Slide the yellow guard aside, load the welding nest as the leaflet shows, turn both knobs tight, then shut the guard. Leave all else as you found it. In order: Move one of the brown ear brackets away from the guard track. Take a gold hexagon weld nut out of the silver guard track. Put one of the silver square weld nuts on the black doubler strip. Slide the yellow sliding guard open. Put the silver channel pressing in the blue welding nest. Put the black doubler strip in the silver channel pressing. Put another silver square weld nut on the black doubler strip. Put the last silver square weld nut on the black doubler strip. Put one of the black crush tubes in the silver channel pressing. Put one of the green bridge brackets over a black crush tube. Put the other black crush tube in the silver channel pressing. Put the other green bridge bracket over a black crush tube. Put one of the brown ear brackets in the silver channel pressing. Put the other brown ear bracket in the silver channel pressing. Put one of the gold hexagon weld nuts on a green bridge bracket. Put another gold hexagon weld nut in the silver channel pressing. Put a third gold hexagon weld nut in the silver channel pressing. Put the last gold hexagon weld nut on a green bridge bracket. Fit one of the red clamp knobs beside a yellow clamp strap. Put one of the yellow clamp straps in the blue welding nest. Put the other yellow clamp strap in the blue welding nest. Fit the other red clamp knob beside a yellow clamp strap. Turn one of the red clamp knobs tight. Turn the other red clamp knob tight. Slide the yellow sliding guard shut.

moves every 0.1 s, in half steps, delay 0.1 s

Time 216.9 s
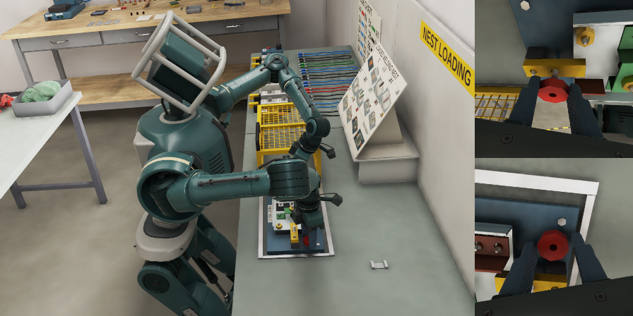C532 R529743507500600500527500404041e512644448 L523730579458589517463500407033e519653634

L500504500
hold
R500500500500500500460
hold
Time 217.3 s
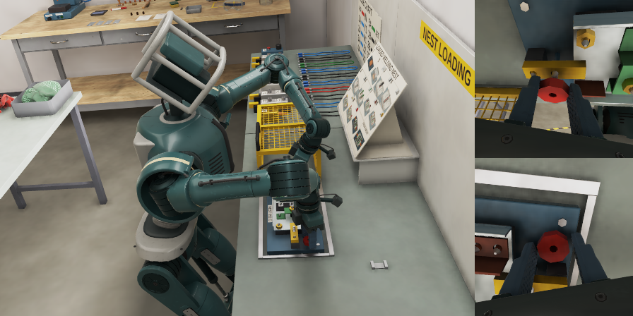C532 R529744507500600500527500404041e513644448 L523731579458589517463500407033e519654634

hold
hold
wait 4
R500492500500498500500
R500482500500496500500 L500500498500498500500
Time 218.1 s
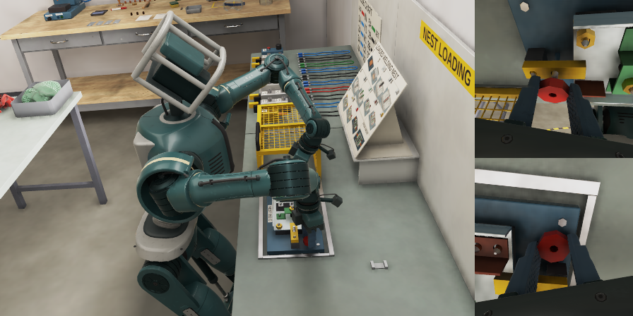C532 R529743507500600500527500404032e513644448 L523731579458589517463500407033e519654634

R500468500500492500500
R498462500500490500500
R498460500500490500500 L502502500
R496462502500488500500
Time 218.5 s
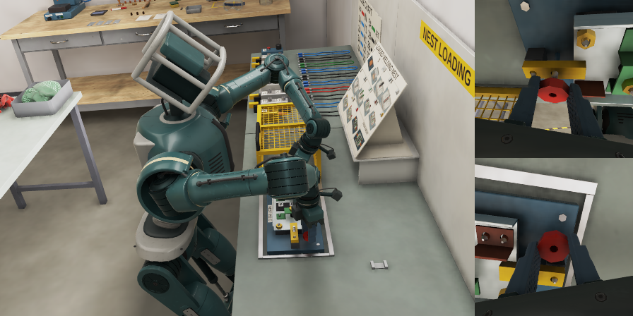C532 R529738508500600500532500405032e511642447 L523731579458589517464500407033e519654634

R494470504500480500500 L500502500
R488478506500472500500 L500502498
R484484508500466500500
R484486512500464500500 L500502498
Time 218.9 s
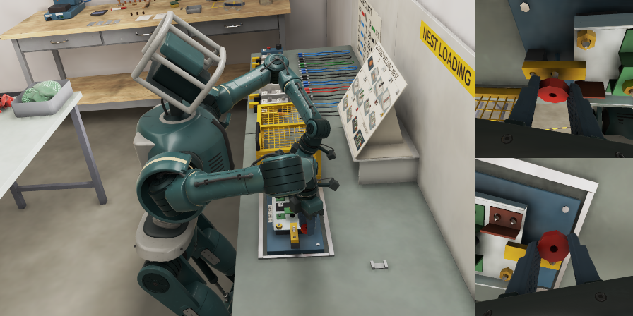C532 R527731508500600500545500410032e509639445 L523731579458589517464500407033e519654634

R482488512500464502500
R484486510500466502500e496492504 L500502498
R484486510500466500500 L500502498
R484488510500466500500 L500502498
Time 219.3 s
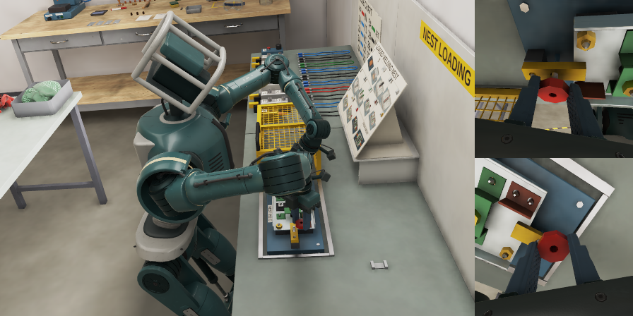C532 R524728510499600500566501425032e509638446 L523732579458589517464500407033e519654634

R482494510500466500500 L502502500
R482500510502466500500
R486508508502472500500
R490512506500480500500 L500502498
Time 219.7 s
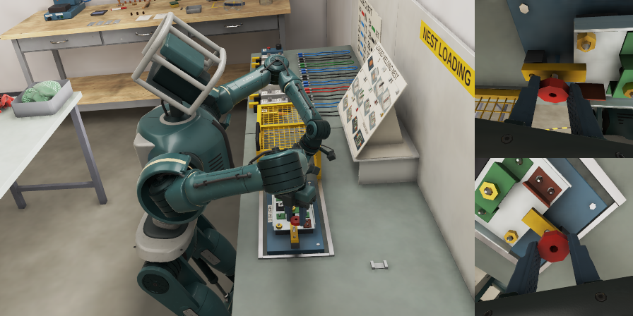C532 R520727512500600501582501443032e509637446 L523732579458589517464500407033e519655634

R496512504500488500500
R498506502500496500500
hold
hold
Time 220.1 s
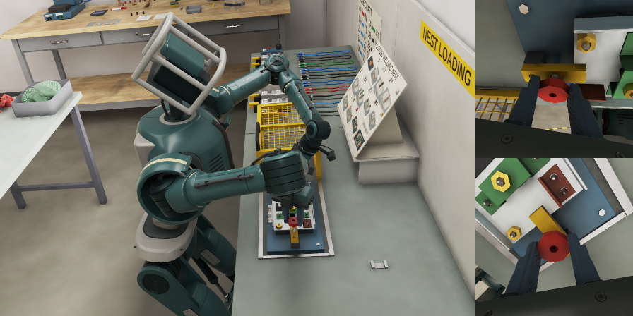C532 R518729513500600501588501452032e510639447 L523732579458589517464500407033e519655634

R502500498 L500502498
L498502498
R502502498
R500506498 L500502498
R500508500
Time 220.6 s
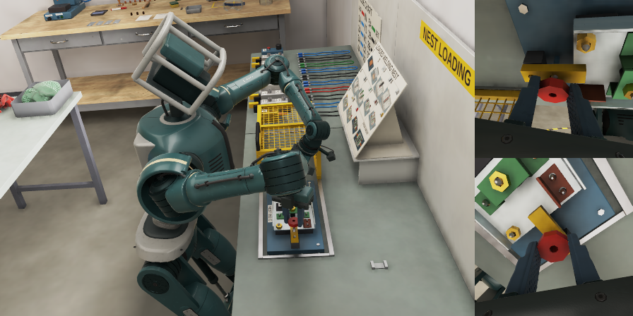C532 R519729513500600501588501452032e510639447 L523733579458589517464500407033e519655634

R500506500 L500504498
R500506500
R500508500e502498506 L502504498
R500510500 L500504498
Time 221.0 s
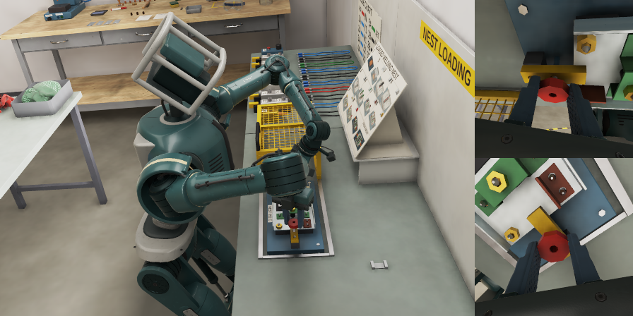C532 R519730513500600501587501452032e510640447 L523733579458589517464501407033e519655634

R500508500 L500504498
hold
R500502500
hold
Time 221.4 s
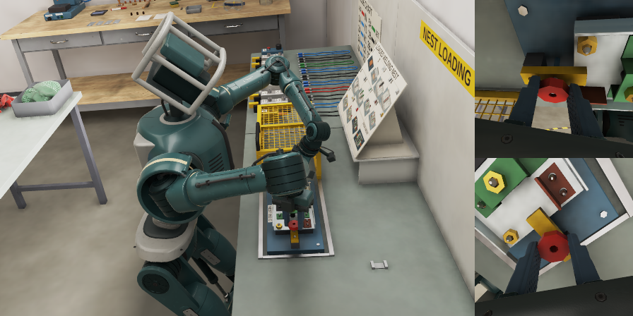C532 R519732513500600501587501452032e511640448 L523734579458589517464500407033e520655634

hold
R500502500
R500504500 L500504496
R500506500
R500506500 L500506496
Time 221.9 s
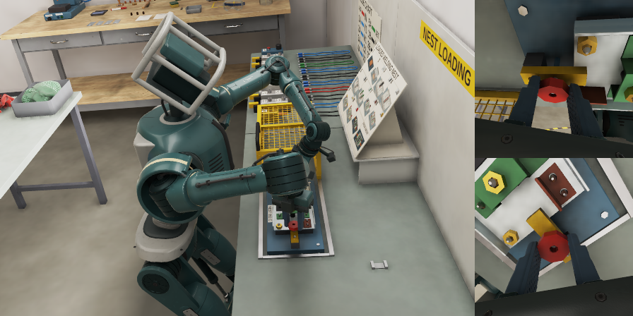C532 R519733513500600501587501452032e511640448 L523734579458589517464501407033e520655633

R500506500
R502506498 L500508496
R500508500
R500510500 L500510496
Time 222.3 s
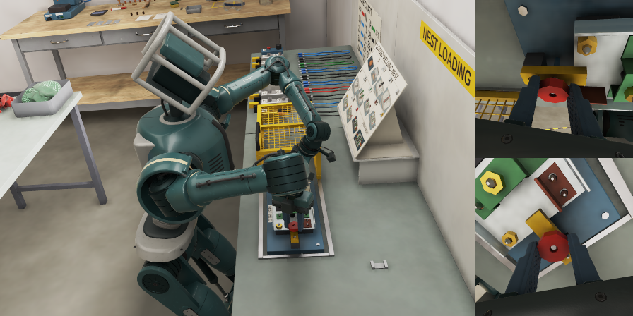C532 R519733513500600501588500452032e511641448 L523734579458589517464501407033e520655633

hold
hold
R500510500500544502500
R500510500500588502500e502494508
R500510500500610500500
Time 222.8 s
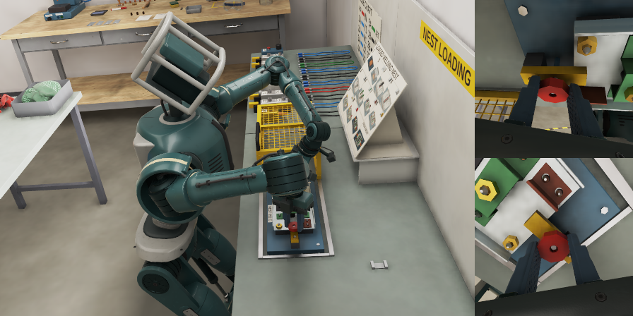C532 R519733513500600500582500443032e511641449 L523734579458589517464501407033e520655633

R500510500500614502500
R500510500500614502500e500492510
R500510500500614502500
R500510498500614502500
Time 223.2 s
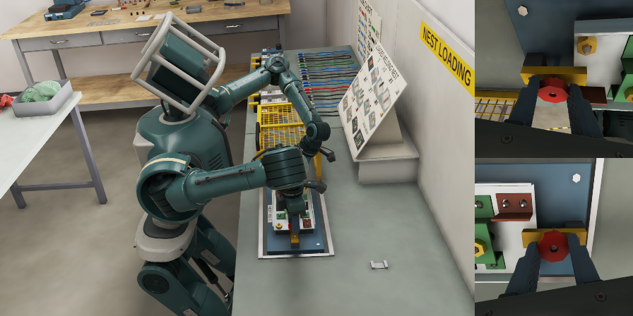C532 R519734513500600500507500400032e511638450 L523734579458589517464501407033e520655633

R500510498500606502500e500490512
R500510498500568502500
R500510498500528502500
hold
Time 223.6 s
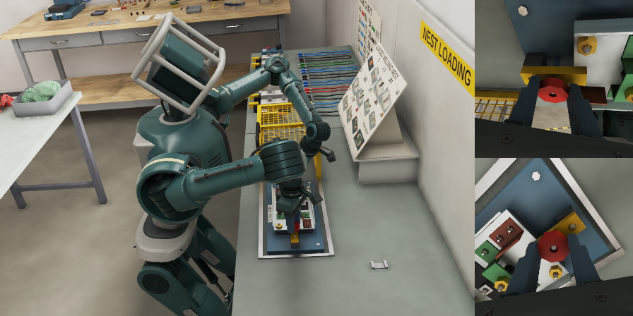C532 R519734513500600500450500414032e510635452 L523734579458589517464501407033e520656633

hold
R500510498500518502500 L500510496498516500500e508496488
R500510498500536502500 L500508496498530500500
R500510498500544502500 L500508496498538500500
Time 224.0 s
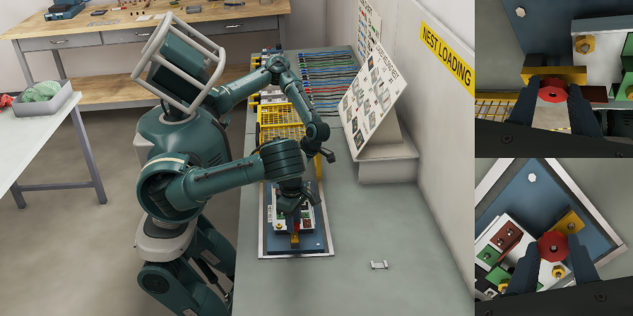C532 R519734513500600500445500416032e510635453 L523734579458589519460500408033e520655633

R500510498500544502500 L500508496498538500500
R500510498500544502500 L498508494498540500500
R500510498502544502500 L500508494498540500500
R500510498502544502500 L500508496498540500500
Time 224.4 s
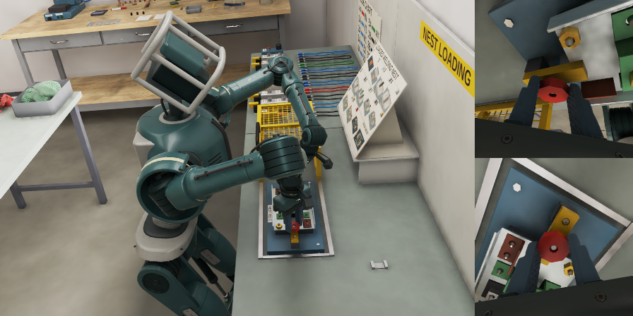C532 R519734513500600500420500440032e510634454 L523734579466589531434501425033e523654628

R500508498500544502500 L500508496498538500500
R500508498500546502500 L500508496498538500500e508494482
R500508498500546502500 L498508496498538500500
R500508498500544502500e498492512 L498508496498540500500
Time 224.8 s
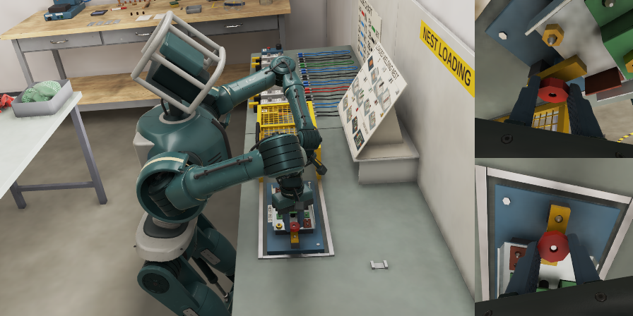C532 R519734513500600500405500468032e510633454 L522734579476589539416501446033e525653625

R500510498500544502500 L498508496498540500500
R500510498500544500500 L498508496498540500500
R498508498500546500500 L498508496498538500500
R498508498500546502500 L498508496498538500500e504494488
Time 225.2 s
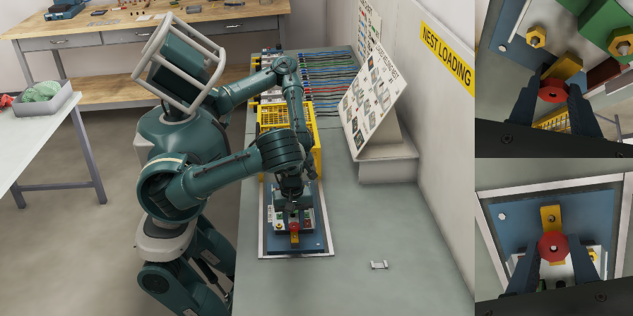C532 R519734513500600500400500498032e509631456 L522734579488589544404501471033e526652622

R498508498500544502500 L498508496498540500500
R498508498500544502500 L498508496498540500500
R498508498500544502500 L498508496498538502500
R498508498500544502500 L498508496498538502500
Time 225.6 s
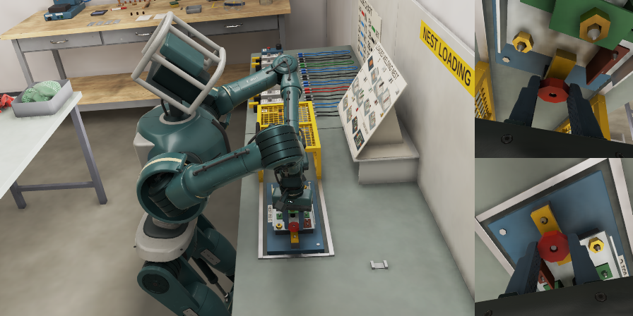C532 R519734513500600500405500530032e509629457 L522734579500589546400501499033e526651620

R498508498500544502500 L498508496498540502500
R498508498500546502500 L496508496498540502500
R498508498500546502500 L496506496498540502500
R498508498500544502500e498490516 L496506496498540502500e500492498
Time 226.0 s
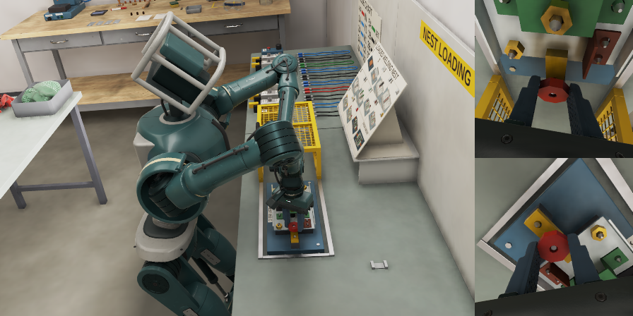C532 R519734513500600500416500554032e509628459 L522734579511589544403501523033e526650620

R498508498500544502500e502500504 L496506494498540502500
R500508498500544502500e506514492 L496506494498540502500
R500508498500542502500 L496506494498536502500
R500508498500528502500 L494506494498524502500
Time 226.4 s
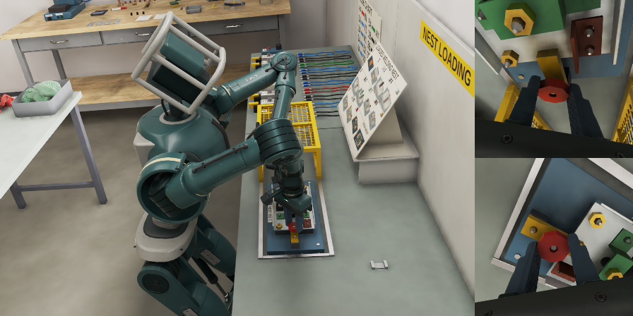C532 R519734513500600500440500580032e508627460 L522734579524589539414501552033e526648620

hold
hold
R500508498500542502500
R500508498500584502500e504508496
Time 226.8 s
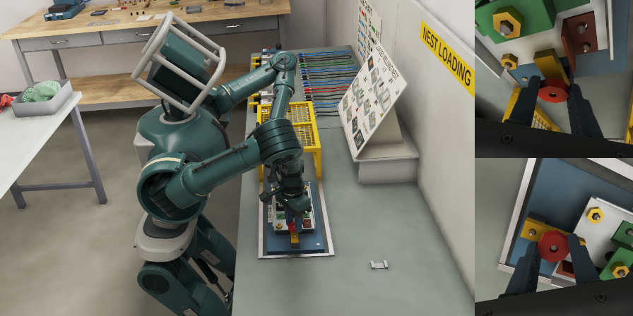C532 R519734513500600500447500585032e508627460 L522734579527589537418501557033e525647621

R498508498500604502500
R498508498502606502500e504510494
R498508498502606502500
R498508498500606502500e502502504
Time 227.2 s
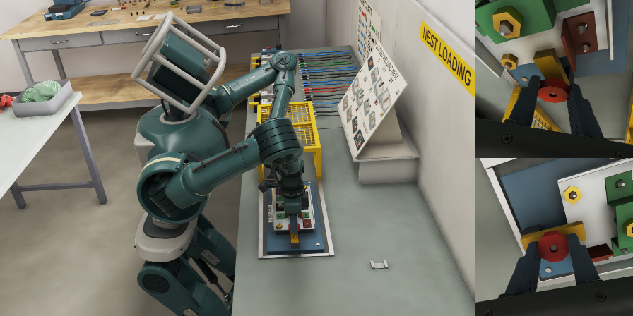C532 R519734513500600500519500598032e508627460 L522734579527589537418501557033e525647621

R498508498500606502500e504508498
R500508498502608502500
R500508498500608502500
R500508500500600502500
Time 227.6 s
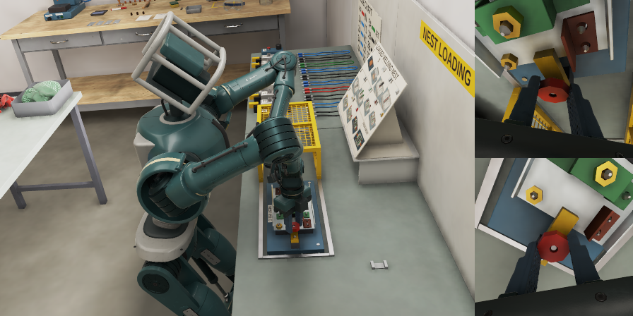C532 R519734513500600500581500559032e508626460 L522734579527589537418501557033e525647621

R500504500500564502500 L496504494
R500500500500526502500 L496500494
R500496500 L496498496
R500494500 L496496496
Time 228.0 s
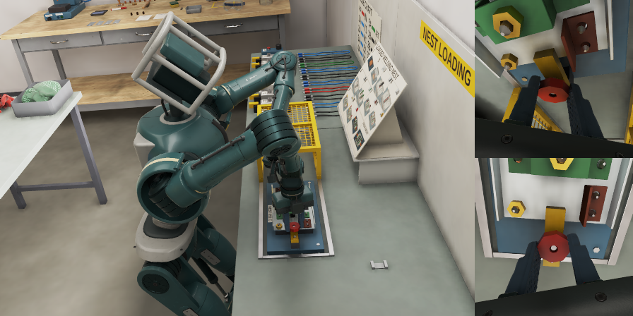C532 R519734513500600500597500525032e507623463 L522734579527589537418501557033e525647621

R500492500 L496494496
hold
hold
R500494500 L496496496
R500496500500500500514 L496498496500500500514
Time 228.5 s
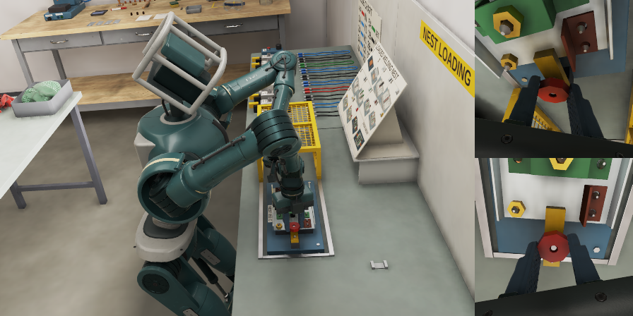C532 R519734513499600500597500525032e507623463 L522734579526589537418501557033e525647621

R500498500500500500509 L496500496500502500509
R498500498
L500502500498500502500
R498502500500494500500 L500500502498498502500
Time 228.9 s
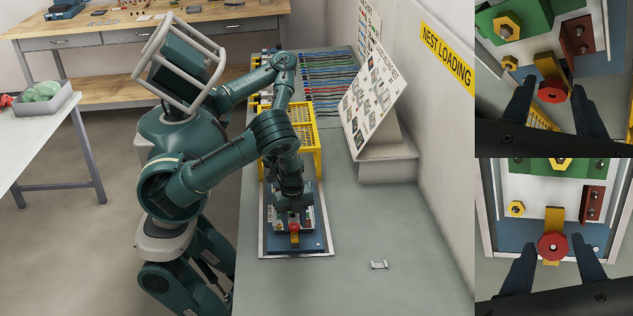C532 R519733513500600500597500525041e507623463 L521733578527589537419501558042e525647621

R498502500500458500500 L500498500490490504500
R498500500500416500500 L502496500482480508500
R500500500502394500500 L502498500476474510500
R500500500502392500500 L502500500476474512500
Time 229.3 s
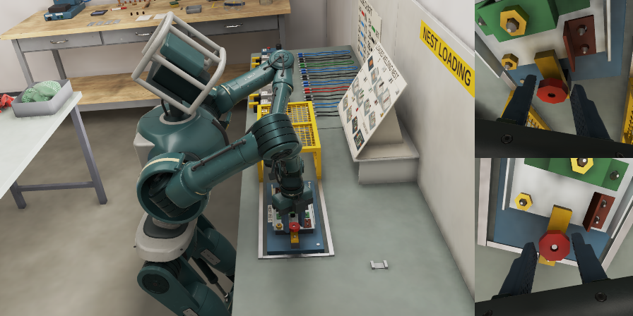C532 R519733513500600500586500552041e508625461 L522733578522592532415502552042e523648626

R500500500500390500500 L502500500476474512500
R500502500500390498500 L502500500476474510500
R500502500500390500500 L500500502476476510500
R500500500500392500500e504516486 L500500502476476510500
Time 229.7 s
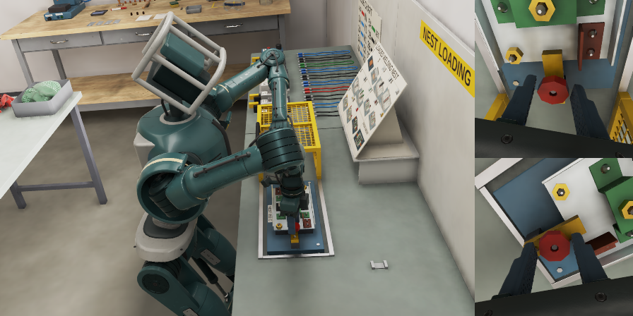C532 R519733513499600501524500597041e509631455 L522733578510598518406503534042e515650638

R500500500500392498500 L502502502476474510500
R500500500502390498500 L502502502478468510500
R500500500500390500500 L500502500484442506500e476508524
R500500500500390500500 L500502500494414502500
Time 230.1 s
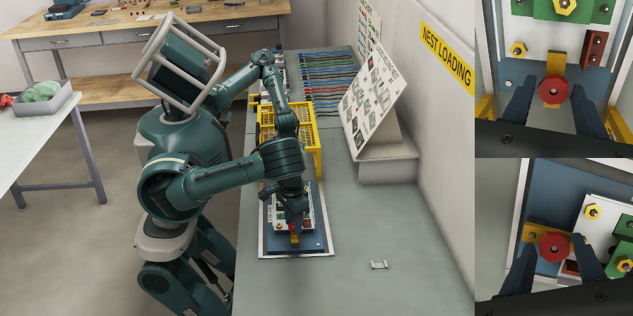C532 R518733513500600501448499586041e510635452 L522733579501600502401501515042e507654647

R500500500500392500500e502512492 L500500500500398500500
R500502498500392500500 L500500502500394500500
R500500500500390500500 L498500500500392500500e498502502
R500500502502390500500e502512492 L500500500500392500500
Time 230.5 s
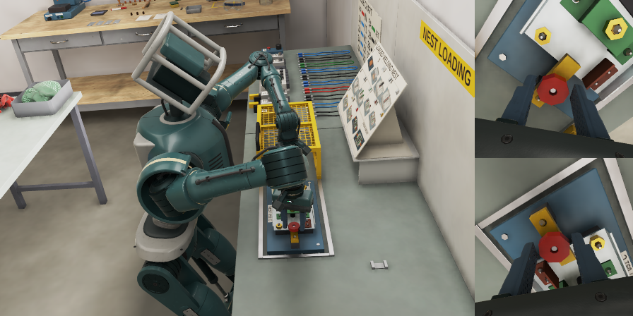C532 R519733513500600500403500525041e511638450 L522733579500600499413500450042e506655649

R500500500502390500500 L500500498500394502500
R500500500500390500500 L500500500500394502500
R500502500500390500500 L500502500500392500500
R500500500500392498500e500508494 L500500500500392500500e498502502
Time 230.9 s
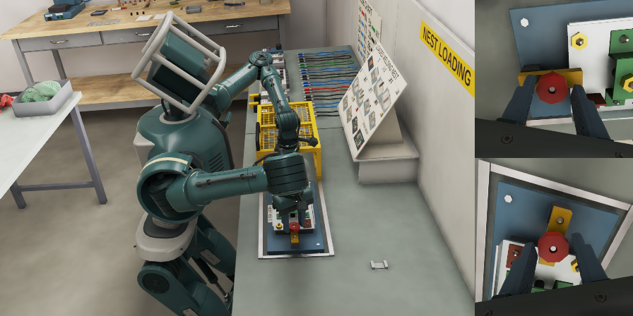C532 R519733513499600501410500457041e511641448 L522733579500600499463499407042e506655649

R500500500502392500500 L498500500500394500500
R500498500500390500500 L500498500500394500500
R502500500500390500500e500508496 L500500500500392500500e500502500
R500500500500390498500 L502500500500400500500
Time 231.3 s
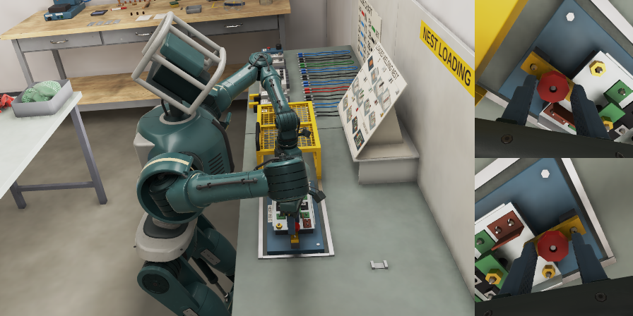C532 R519733513499600501476500403041e511643447 L522733579500600500547500412042e506656649

R500500500502392500500 L500500500500436500500
R500500500500392500500e500506496 L500500500500474500500
R500500500500390500500
R498500500500396500500
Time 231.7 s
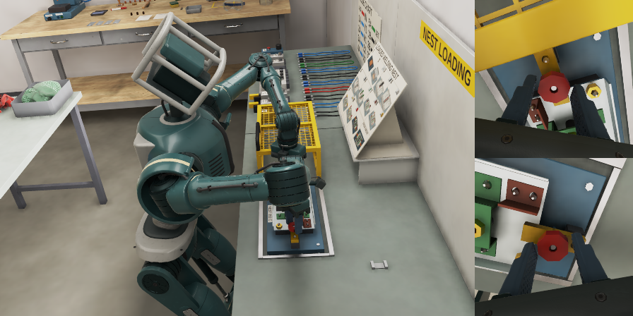C532 R519733513499600501551501414041e511645446 L522733579501600500583500444042e506656649

R500500500500434500500
R500500500500474500500
R500500500
hold
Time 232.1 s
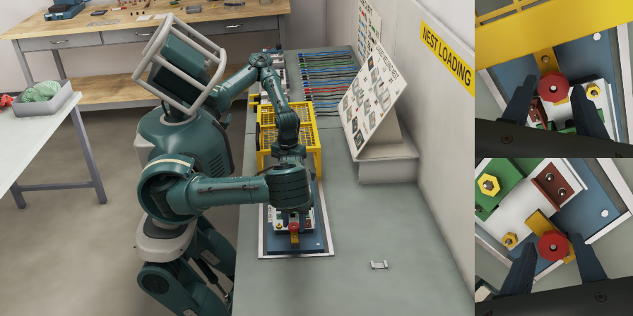C532 R519733513499600501586501448041e512646445 L522733579501600500583500444042e506657649

hold
hold
L500502502500502500500
R500500502500500500460 L500502504500504500460
R500500502500500500460
